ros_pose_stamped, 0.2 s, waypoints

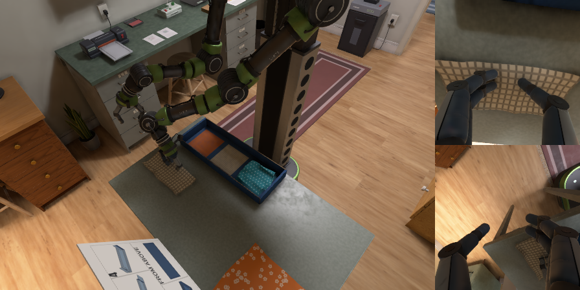R 609 -263 137, 17 -6 -98, -91 36 -18, 60, tips 0 -39 146, 12 38 147, -12 38 147. L 581 0 22, 1 -1 -100, -11 99 -1, 34, tips 0 26 145, 12 -25 146, -12 -25 147. Base. Camera 828 678 950, -38 -52 -77, -75 65 -7
right_pose: {position: {x: 0.6087, y: -0.2630, z: 0.1369}, orientation: {x: -0.559, y: 0.824, z: -0.074, w: 0.051}}
right_gripper: {position: 0.0603}
right_thumb: {thumb_x: 0.0000, thumb_y: -0.0395, thumb_z: 0.1457}
right_index: {index_x: 0.0115, index_y: 0.0383, index_z: 0.1465}
right_middle: {middle_x: -0.0115, middle_y: 0.0376, middle_z: 0.1467}
left_pose: {position: {x: 0.5811, y: 0.0004, z: 0.0223}, orientation: {x: -0.055, y: 0.998, z: -0.006, w: 0.002}}
left_gripper: {position: 0.0340}
left_thumb: {thumb_x: 0.0000, thumb_y: 0.0261, thumb_z: 0.1450}
left_index: {index_x: 0.0115, index_y: -0.0248, index_z: 0.1464}
left_middle: {middle_x: -0.0115, middle_y: -0.0252, middle_z: 0.1468}
base: {forward: 0.0000, left: 0.0000, turn_left: 0.000}

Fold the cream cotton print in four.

right_pose: {position: {x: 0.6088, y: -0.2631, z: 0.1369}, orientation: {x: -0.559, y: 0.824, z: -0.073, w: 0.051}}
right_gripper: {position: 0.0600}
right_thumb: {thumb_x: 0.0000, thumb_y: -0.0390, thumb_z: 0.1456}
right_index: {index_x: 0.0115, index_y: 0.0382, index_z: 0.1469}
right_middle: {middle_x: -0.0115, middle_y: 0.0378, middle_z: 0.1469}
left_pose: {position: {x: 0.5814, y: 0.0002, z: 0.0187}, orientation: {x: -0.055, y: 0.998, z: -0.006, w: 0.002}}
left_gripper: {position: 0.0342}
left_thumb: {thumb_x: 0.0000, thumb_y: 0.0264, thumb_z: 0.1451}
left_index: {index_x: 0.0115, index_y: -0.0253, index_z: 0.1464}
left_middle: {middle_x: -0.0115, middle_y: -0.0247, middle_z: 0.1462}
base: {forward: 0.0000, left: 0.0002, turn_left: 0.000}
